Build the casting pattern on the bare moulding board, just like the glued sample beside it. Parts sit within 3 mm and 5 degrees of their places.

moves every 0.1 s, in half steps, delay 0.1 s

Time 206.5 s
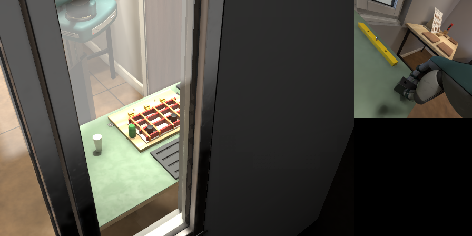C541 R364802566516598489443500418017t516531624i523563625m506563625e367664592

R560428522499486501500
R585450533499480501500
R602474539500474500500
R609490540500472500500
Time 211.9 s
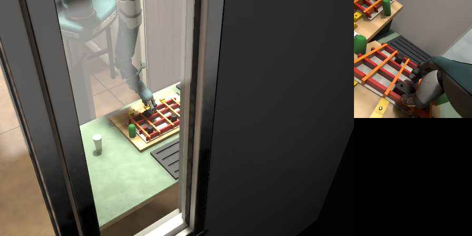C541 R470793608516598508557497418042t515518624i524575626m506575625e454656615

R436470425503532497500
R429488416501536496500
R427496411501538496500
R424500411501536496500
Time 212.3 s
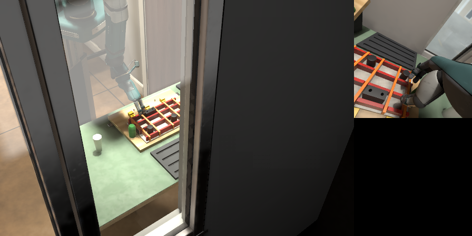C541 R457785592521598505534497406042t515518624i524575626m506575625e437648606

R422500411500534497500
R422500411500534497500
R423500410500532497500
R423500413500532497500
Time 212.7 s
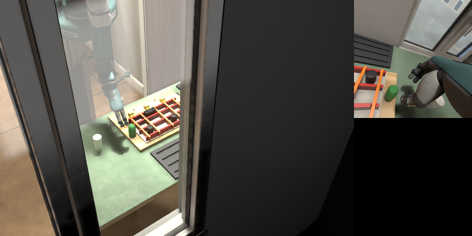C541 R444785575524597501512498401042t515518624i524575626m506575625e426648600

R422500414500530497500
R422500414500530497500
R423500413500528497500
R423500413499526496500
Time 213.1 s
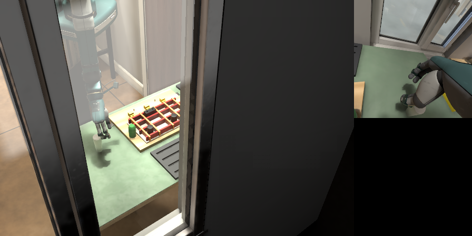C541 R429785557527596496490499401042t515518624i524575626m506575625e413648595

R423500413499524496500
R422500414499524496500
R422500414499522496500
R423502416499520496500
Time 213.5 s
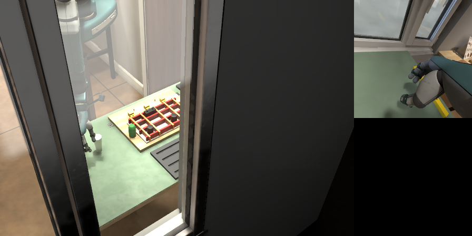C541 R412786535529595490470499405042t515518624i524575626m506575625e400652591

R424508417499520496500
R429526421499518496500
R439552434497514497500
R456568454499510499500
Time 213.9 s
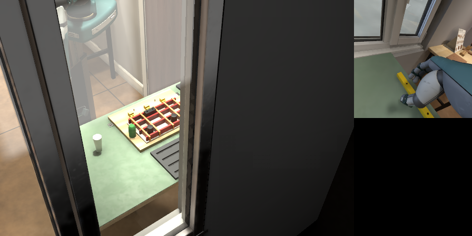C541 R400788520530594486458500409042t515518624i524575626m506575625e393658589

R474568475
R489550492
R494524500
R497506503
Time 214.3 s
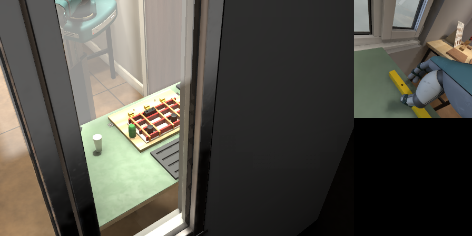C541 R394801513530594485454501411042t515518624i524575626m506575625e390673585

hold
hold
R496514493499504499500
R493528487497506497500
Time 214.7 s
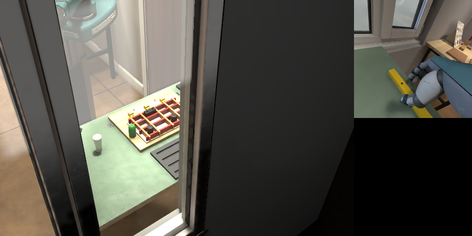C541 R393802513530594485454500411042t515518624i524575626m506575625e390673585

R494538489
R497538494499502499500
R499530499
R499520501
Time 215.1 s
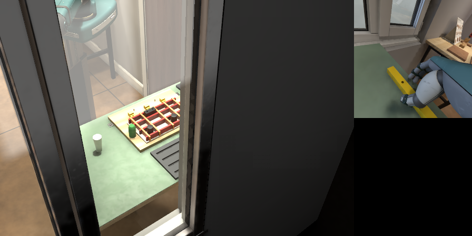C541 R392810511531593483451500413042t515518624i524575626m506575625e390683584

R499512501
hold
R500500500
hold
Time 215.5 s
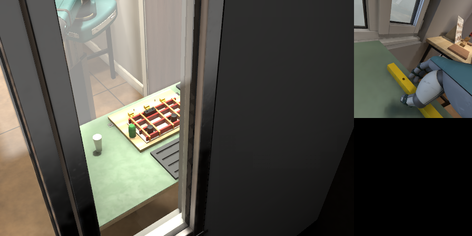C541 R392812511531593482451500413042t515518624i524575626m506575625e389684584

Rt500506500i500494500m500495501
Rt500503500i500496500m500497501
Rt501511498i500494499m500495499
Rt502525493i499488497m500488496
Rt503537486i498482494m499482493
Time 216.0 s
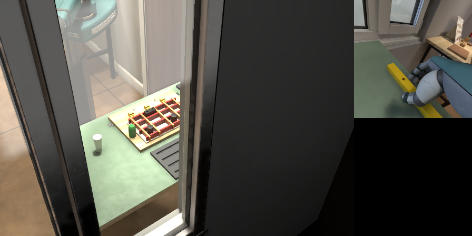C541 R392812511531593482451500413022t516530622i523568625m506568624e389684584

Rt503529488i498484495
Rt503524490i498482495m499487495
Rt503525489i498482494m500486494
Rt504527488i498480494m500485494
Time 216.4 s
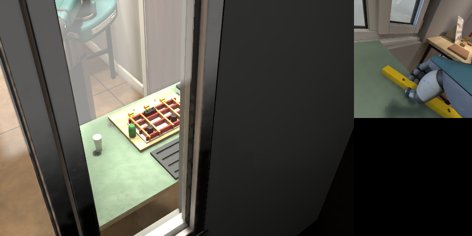C541 R392812511531593482451500413014t515535622i523566625m506564623e389684584

Rt504527489i498482494m499486495
Rt503525490i498484495m499488496
R501500499503496503500t503521492i499487496m499490496
R501502499504492507500t503516494i499490497m500492497
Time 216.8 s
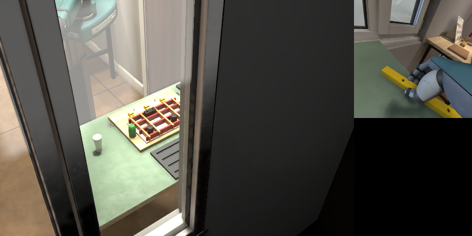C541 R392812511531593483452500413014t515535623i523565625m506563624e389684584

Rt502512496i499492498m500494498
Rt501509497i499493498m500495498
Rt501508498m499496499
Rt501508498i499493498
R501502501t501512497i499492498m500495498
Rt502519493i498488496m500491496
R501500501t502520492
R501482501t502521492i498486496m499490496
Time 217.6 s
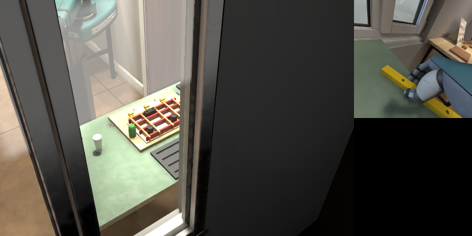C541 R392812511529595485454500411015t516534623i524565625m506563624e390684584

R501458501
R503428503500498500500m499489496
R506406508t503521492
R514396523501496501500
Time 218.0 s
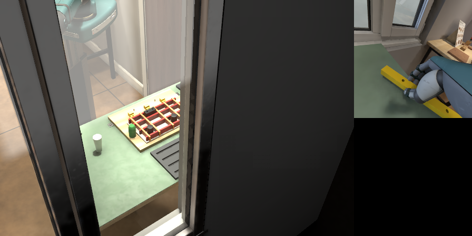C541 R393801511529595485455500411014t515534623i523564625m506562624e390671586

R526402539501494501500
R540426562501492501500
R553454580503490500500
R560478590503488500500
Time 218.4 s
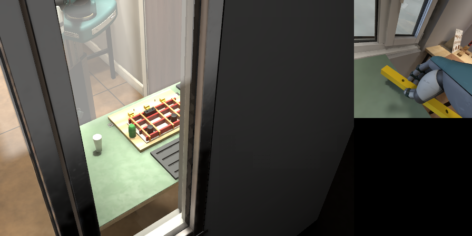C541 R399783522529595486459499409014t515534623i523564625m506562624e394652591

R563494593501486501500
R566500596500486500500
R566500596500484500500
R566500596503484500500
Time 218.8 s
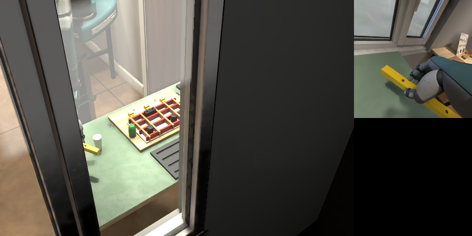C541 R409781539529595489467499406014t515534623i523564625m506562624e399647594

R566500596503482500500
R566502596501480501500
R566502596501478501500
R566500596501478501500
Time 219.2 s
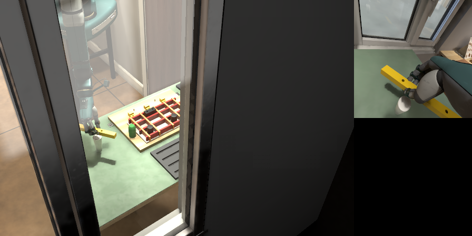C541 R422781560530595494479500402014t516534623i523564625m506562624e408644596

R566500596501476499500
R566500596500474500500
R566500596501472501500
R566500596503470500500
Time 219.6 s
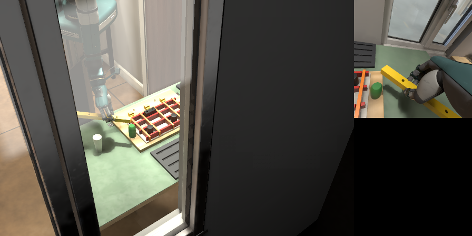C541 R436781583529596500499500400014t516534623i523564625m506562624e424645600

R566500596503470500500
R563500590510468504500
R561500586516468510500
R561500583517466511500
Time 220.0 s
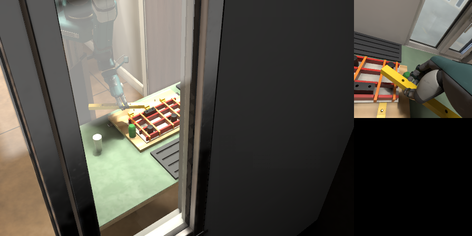C541 R447781600527596508519503402014t516534623i523564625m506562624e435645606

R561500586514466511500
R563500587511464508500
R563502590507464507500
R560514587500464500500
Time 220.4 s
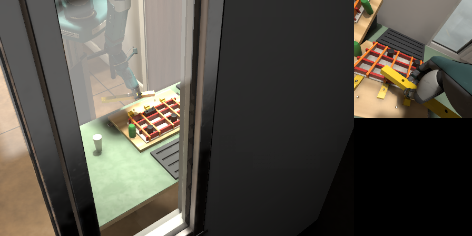C541 R460781621514596523545515412014t516534623i523564625m506562624e450641623

R553530580493466490500
R543554565489474480500
R530572549489482477500
R516576530493490484500
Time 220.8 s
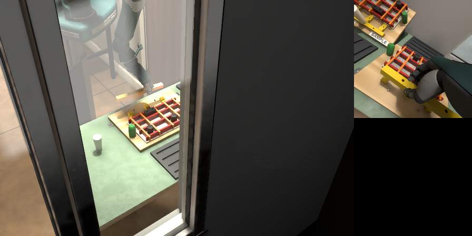C541 R469790635516596521564506423014t516534623i523564625m506562624e466658630

R507566513
R504540504500498497500
R501514501
hold
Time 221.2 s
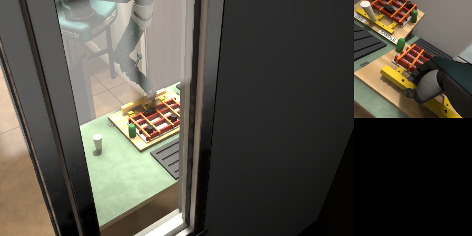C541 R471801638520596520566501425014t516534623i523564625m506562624e469670631

R499500499500500500500
hold
R499504499497498500500
R499508499i499488496m500489494
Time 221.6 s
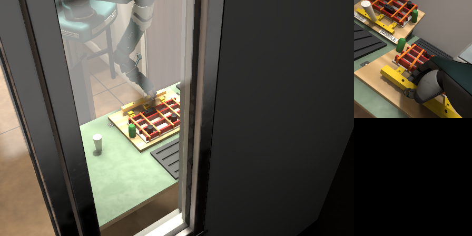C541 R471801638520596519567501425014t516534623i523564625m506562624e469670631

R500508497497498500500
R500506497
R499504499
R499504499501502499500
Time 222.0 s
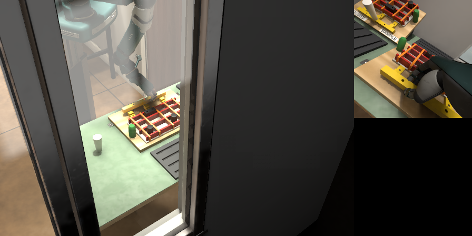C541 R470803638520596518568499426014t516533623i524563625m506562624e470672630

R501504499
R503504497
R500506497
R500508497499500501500
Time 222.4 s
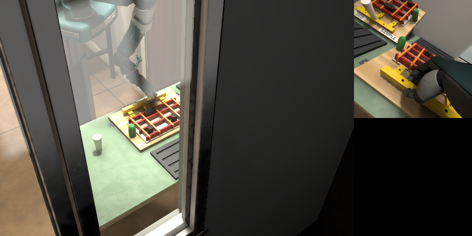C541 R471804637521596518567499426014t516533623i524563625m506562624e470673630

R501510499
R500510500
R500510500
R500510500
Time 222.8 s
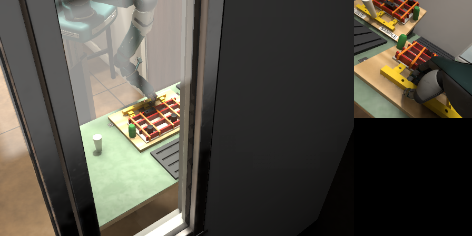C541 R471806637521596518567500426014t516533623i524563625m506562624e470675630

hold
hold
hold
Rt502512496i499493498m500494497
Rt500501500i500499500m500499500
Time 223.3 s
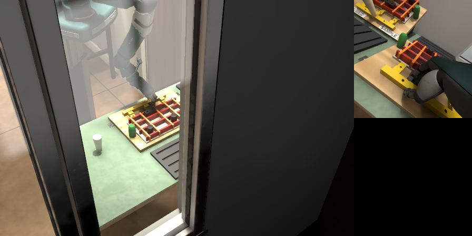C541 R471807637521596518567500426014t516533623i524563625m506562624e470677630

Rt500498500i500502500m500502500
Rt500497500i500504500m500504500
Rt500490500i500509500m500510500
R500500500500500500500t500483500i500515500m500515501
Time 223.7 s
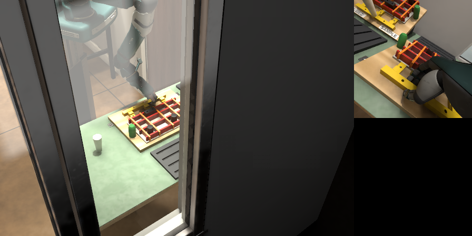C541 R471807637521596518567500426024t516528624i524568625m506567624e470677630

Rt500486500i500511500m500511501
Rt500492500
Ri500501500m500502500
hold
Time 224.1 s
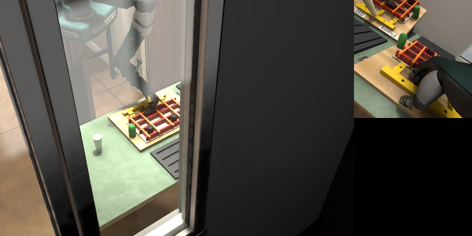C541 R471807637521596518567500426049t516515624i524579625m506578625e470677630

R500492500
R500474500
R497450497
R493424493499502501500
R486414480501506507500
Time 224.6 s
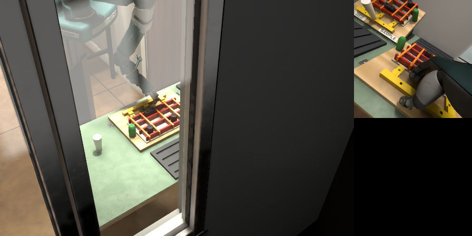C541 R471799637520596518567499426049t516514624i524579625m506579625e468666630

R473422462506510517500
R459440442507516521500
R446464427504520518500
R440484418499522513500
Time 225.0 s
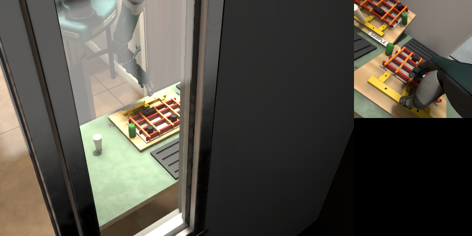C541 R465785630513597519561507421049t516514624i524579625m506579625e458648626

R436494414493522507500
R434498413489522503500
R433500414487522502500
R433502414489522503500
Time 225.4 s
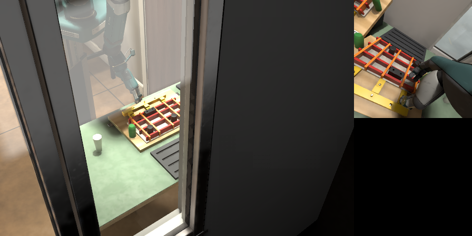C541 R451783610510599513545507411049t516514624i524579625m506579625e440644611

R432502413493520507500
R432500413497518511500
R433498411500516511500
R434500413500514511500
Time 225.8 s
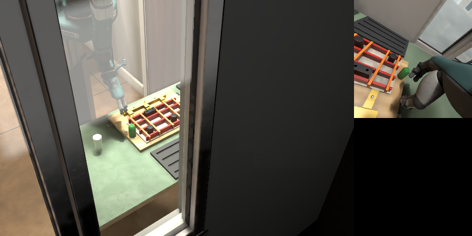C541 R440783594507599508533505406049t516514624i524579625m506579625e429643604

R433500414500512511500
R433500414501512510500
R433502414501510510500
R439508423503508508500
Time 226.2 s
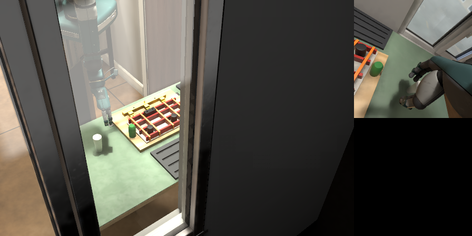C541 R427783576501600508524508403049t516514624i524579625m506579625e415641600

R453516442501504507500
R469516463500502506500
R483508483
hold
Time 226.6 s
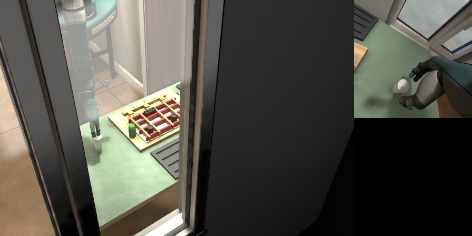C541 R417786563496599510520511403049t516514624i524579625m506579625e407644597

hold
hold
R508516494500500500500
R515534490500498500500
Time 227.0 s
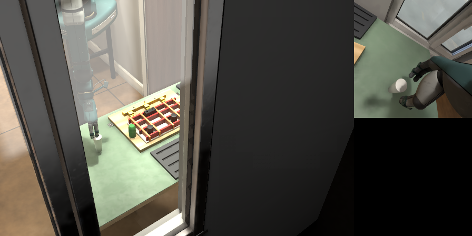C541 R416786563496599510520510402049t516514624i524579625m506579625e408645596

R511546491
R506548497
R503540500
R501526499
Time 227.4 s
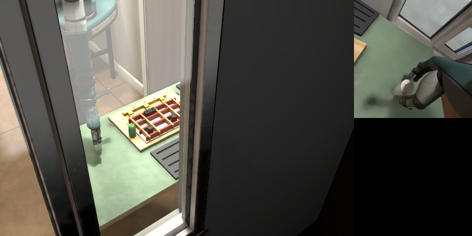C541 R418796561496599510521511403049t516514624i524579625m506579625e409654592

R500514500
hold
hold
hold
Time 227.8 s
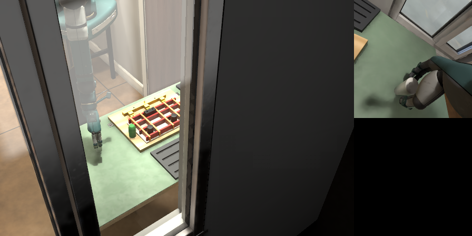C541 R418799561496599510521511403049t516514624i524579625m506579625e409656591

Rt500506500i500495500m500495500
R501498501500500500500
Ri500495500
R500500500t499504500i500495500m500496500
Ri500495500m500496500
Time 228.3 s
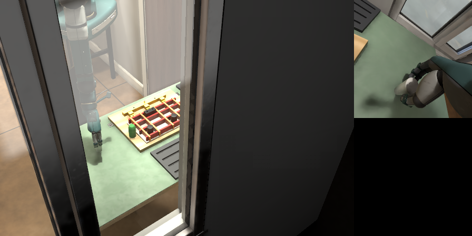C541 R418798561496599510521511403040t516519624i524574625m506574625e409655591

Rt500503500i500495500m500496500
Rt500503500i500495500m500496500
Rt500503500i500495500m500496500
Rt500499500i499500500m500496500
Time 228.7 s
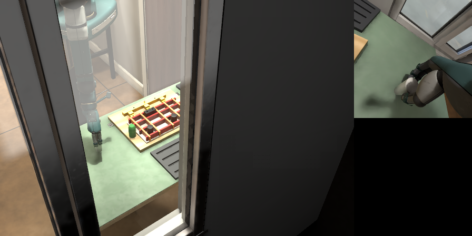C541 R418799561496599510521511403032t515522624i524569626m506569625e409655591

Rm500495500
R500490500t501508499i499495499m500498499
R500472500t501517497i499491498m500496498
R506448508500498500500t501514497i500493498m500498498
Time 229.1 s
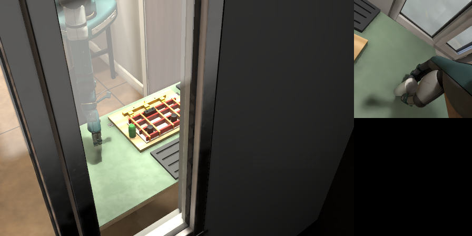C541 R418798561496599510521510403031t515521624i523568625m506566625e409655591

R513426521500496500500t501514497i499492498m500496498
R527424541500490500500m500495498
R541442563500486500500t502515497i499490498m499493498
R554466579500480500500t502518495i499489497m499492497
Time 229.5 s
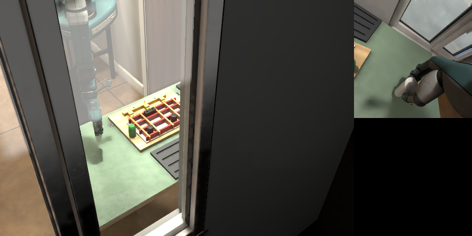C541 R421784566496599509524510403028t515524624i524568625m507567625e411642598

R560486587500478500500t502520495i498488497
R564496591500474500500
R566500593500474500500
R566500593501472499500
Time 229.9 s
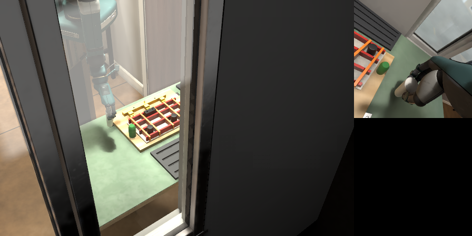C541 R432780583494600508539509409027t515524624i524567626m506566624e420636605

R566502593501470499500
R564502591503468500500
R566500590506466503500
R566500590507464504500
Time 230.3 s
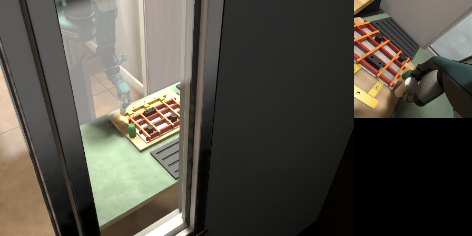C541 R446780605492599507561510421027t515524624i524567626m506566624e438637614

R566502593507464504500
R566504593506464503500
R564510591503464500500
R550518575499470496500
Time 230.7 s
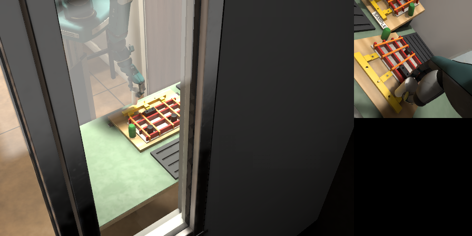C541 R457780621487599508577515438027t515524624i524567626m506566624e448636624

R530524546494482489500
R513522521494494489500
R504512507
R503504503500500497500
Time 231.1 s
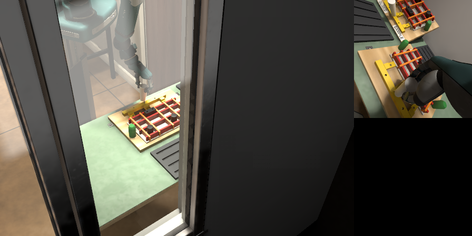C541 R463784631491600503586509449027t515524624i524567626m506566624e458643630

hold
hold
R499502499503508497500
R497502497507516493500
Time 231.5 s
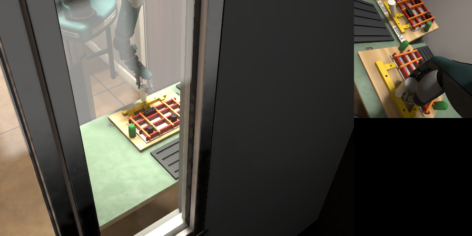C541 R464785631493600503586508449027t515524624i524567626m506566624e458644630

R497502497508520491500
R499502499507518493500
R499500499503510494500
hold
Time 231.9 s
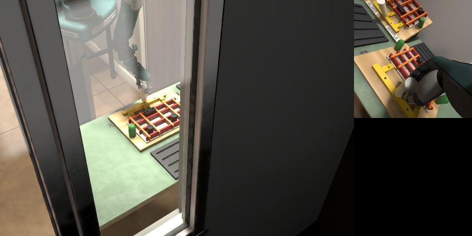C541 R464785631498600509579507439027t515524624i524567626m506566624e459646629

R500500500500500500500
hold
hold
hold
R500504500
